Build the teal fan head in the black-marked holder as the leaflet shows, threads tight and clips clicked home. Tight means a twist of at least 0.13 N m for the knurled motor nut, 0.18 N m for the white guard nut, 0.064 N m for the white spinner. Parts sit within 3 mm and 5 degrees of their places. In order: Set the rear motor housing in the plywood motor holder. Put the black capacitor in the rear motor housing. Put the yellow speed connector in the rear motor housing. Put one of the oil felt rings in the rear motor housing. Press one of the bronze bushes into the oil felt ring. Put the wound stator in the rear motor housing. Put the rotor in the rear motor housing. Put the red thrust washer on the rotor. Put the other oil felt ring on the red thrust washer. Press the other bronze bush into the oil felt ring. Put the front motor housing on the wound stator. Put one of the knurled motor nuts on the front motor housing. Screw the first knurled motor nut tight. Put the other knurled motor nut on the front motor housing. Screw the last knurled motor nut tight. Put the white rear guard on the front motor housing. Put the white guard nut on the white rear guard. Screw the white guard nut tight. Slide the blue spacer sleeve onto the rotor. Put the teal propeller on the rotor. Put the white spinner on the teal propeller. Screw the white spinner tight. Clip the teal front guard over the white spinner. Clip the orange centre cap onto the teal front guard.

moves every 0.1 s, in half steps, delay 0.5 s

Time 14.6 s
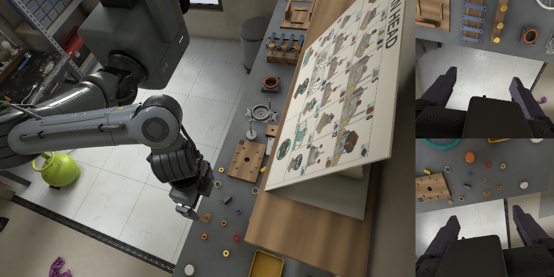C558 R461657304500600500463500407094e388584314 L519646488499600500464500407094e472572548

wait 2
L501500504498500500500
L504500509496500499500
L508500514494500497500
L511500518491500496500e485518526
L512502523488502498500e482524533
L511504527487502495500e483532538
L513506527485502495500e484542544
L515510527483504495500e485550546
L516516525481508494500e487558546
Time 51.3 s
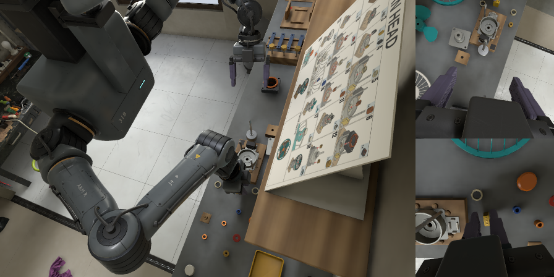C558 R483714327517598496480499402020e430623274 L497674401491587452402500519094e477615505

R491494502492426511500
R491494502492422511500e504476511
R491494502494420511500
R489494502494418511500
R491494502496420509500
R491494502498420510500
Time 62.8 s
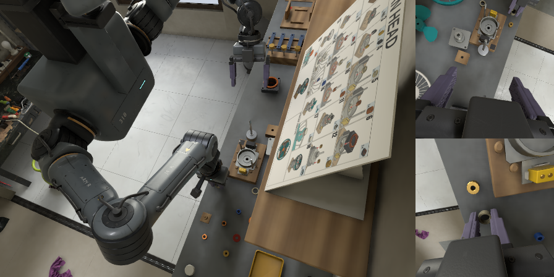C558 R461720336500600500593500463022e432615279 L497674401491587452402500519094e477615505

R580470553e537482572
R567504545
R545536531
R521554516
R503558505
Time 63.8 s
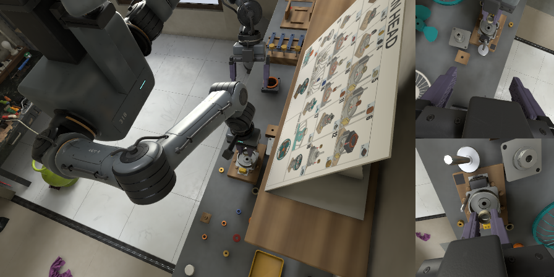C558 R488707356500600499593500463022e446611302 L497674401491587452402500519094e477615505

hold
R498500500
R496502497
hold
hold
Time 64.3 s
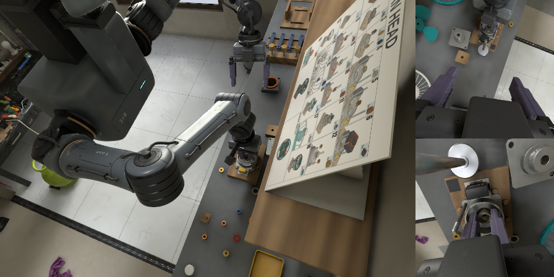C558 R488715356500600500593499463022e447615303 L497674401491587452402500519094e477615505

hold
hold
hold
R502502500
R502504500
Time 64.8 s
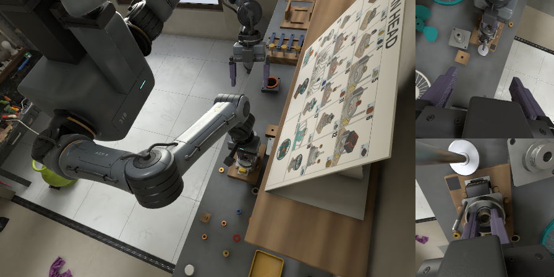C558 R487715355500600500593500463022e447615302 L497674401491587452402500519094e477615505

R500508502
R500510502
R500506500
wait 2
R500500500500500500514
R500500500500500500508
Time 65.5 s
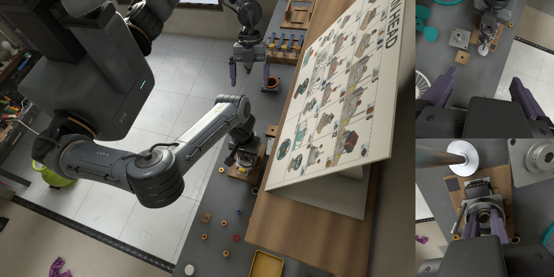C558 R488717355500600500593500463022e447616302 L497674401491587452402500519094e477615505

hold
hold
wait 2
R500490500
R500470500e494476499
R500448498e489462496
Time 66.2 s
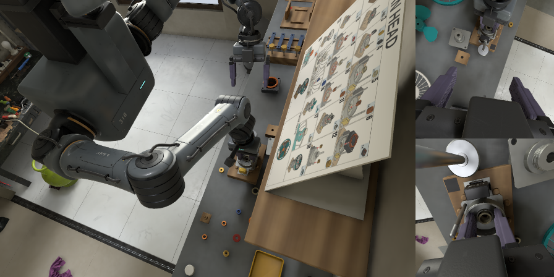C558 R488717355500600500593500463030e447616302 L497674401491587452402500519094e477615505

R500430500e485456495
R500426502
R500436502
R500460500
R500484498
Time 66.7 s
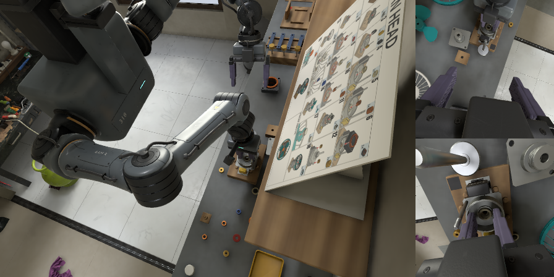C558 R488711355501600500593499463030e446611302 L497674401491587452402500519094e477615505

hold
R500500500
hold
R492502488
R480504466
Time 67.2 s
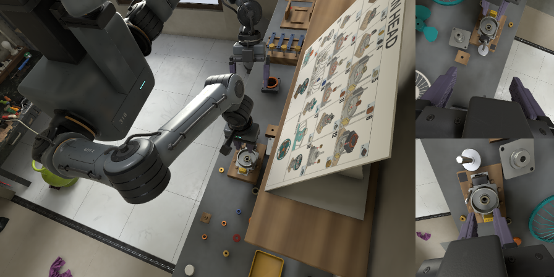C558 R488697355500600500593499463030e443604301 L497674401491587452402500519094e477615505

R469508439
R461514415e456498429
R457522404
R459530405
R460534407
R462532408e444514439
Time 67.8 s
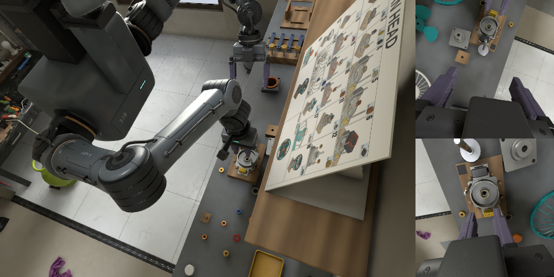C558 R484698348501600500593499463030e439604294 L497674401491587452402500519094e477615505

R463530404e440512442
R463530402e435516443
R467528415e443516455
R477520439
R486512465
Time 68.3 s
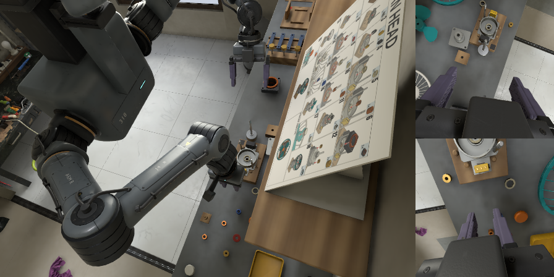C558 R472706321500600500593500463030e424607274 L497674401491587452402500519094e477615505

R495504485
R500500498
hold
hold
hold
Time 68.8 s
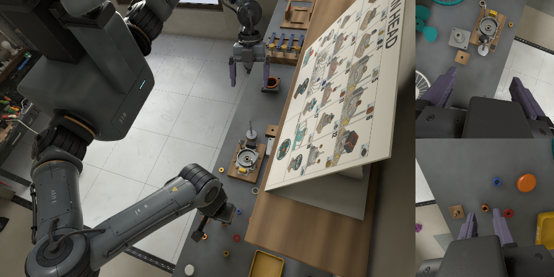C558 R465712302500600500593500463030e411611263 L497674401491587452402500519094e477615505

R502524500
R502548502
R501552504
R500542502
R500524500
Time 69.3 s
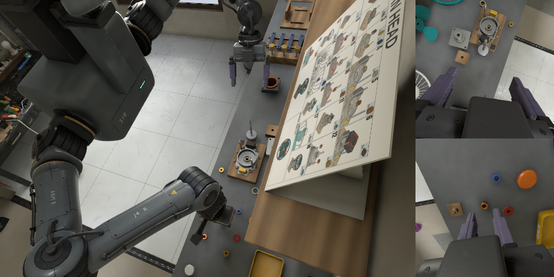C558 R465712301500600500593500463030e410611263 L497674401491587452402500519094e477615505

hold
hold
R500500500500500500470
hold
hold
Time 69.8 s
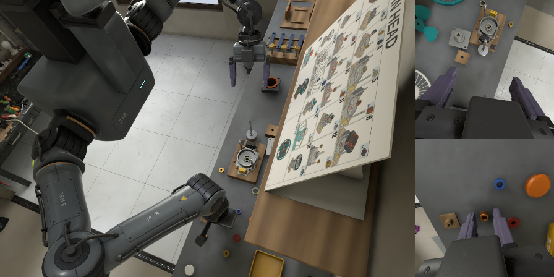C558 R465723302500600500593500463030e414618263 L497674401491587452402500519094e477615505

hold
hold
hold
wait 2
R501480504
R504458511e501472508
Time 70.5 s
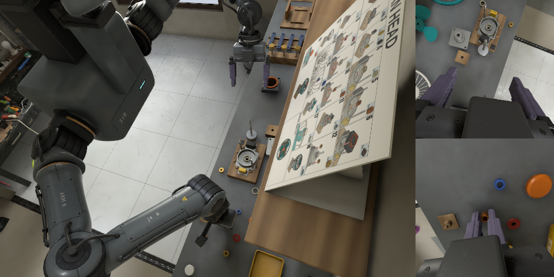C558 R465723302500600500593500463015e414618263 L497674401491587452402500519094e477615505

R516446535
R530442567
R538442589
R543446596
R545448600e561468568
R544450602e559468576
R544454604e556474582
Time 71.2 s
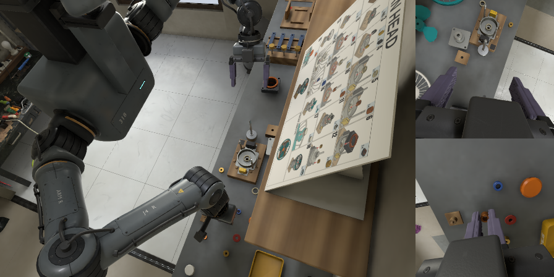C558 R467714308501600500593499463015e418611267 L497674400491587452402500519094e477615505

R546464604
R543496597
R533530583
R518552548
R506562513
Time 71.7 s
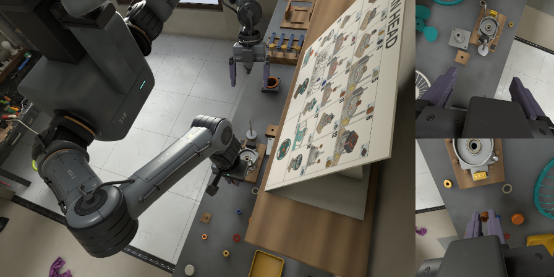C558 R479699335500600499593500463015e434603287 L497674401491587452402500519094e477615505

R500558498e510528502
R498548498
R500526500
R500508500
hold
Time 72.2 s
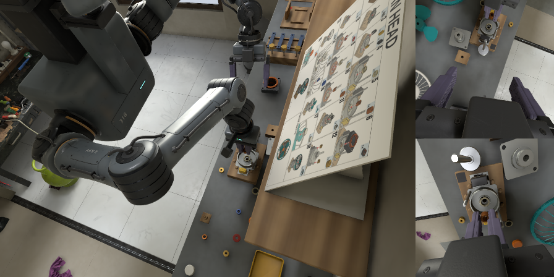C558 R488704356500600499593500463015e445610302 L497674401491587452402500519094e477615505

hold
R500504498
R500510498
R498514500
R498512500
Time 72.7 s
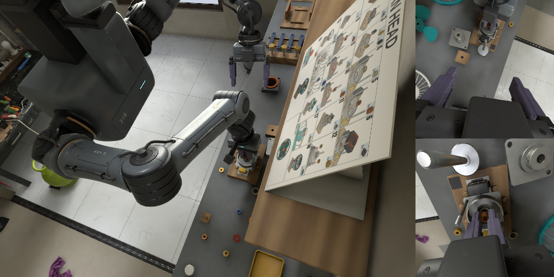C558 R488712355500600500593500463015e446613302 L497674401491587452402500519094e477615505

R498508500
hold
hold
R498500500
R498492500
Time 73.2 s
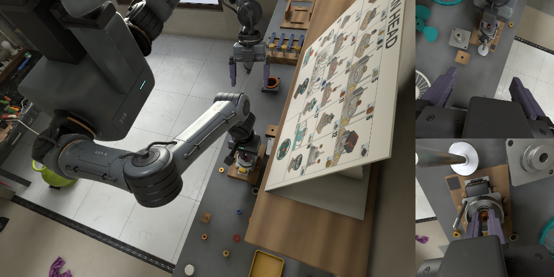C558 R488714355501600500593499463015e447614302 L497673401491587452402500519094e477615505

R498492500
hold
hold
R500498500509500498500
R500498500516500493500
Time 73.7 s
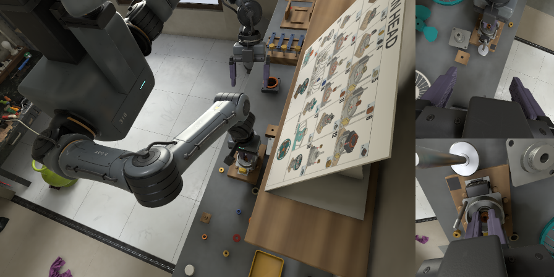C558 R488714355500600500593500463015e447614302 L497674401491587452402500519094e477615505

R500500498518500491500
R502500500518500493500
R502500502511500496500
hold
R500500500
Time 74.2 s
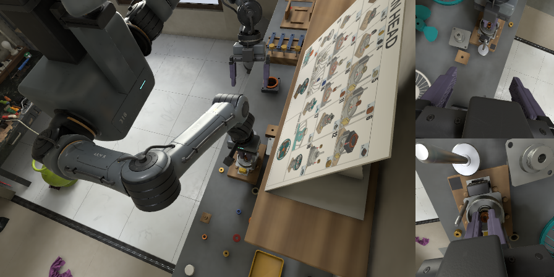C558 R488713355503600505593499463015e445614297 L497674401491587452402500519094e477615505

hold
hold
R500502498
R500504498
R500508500
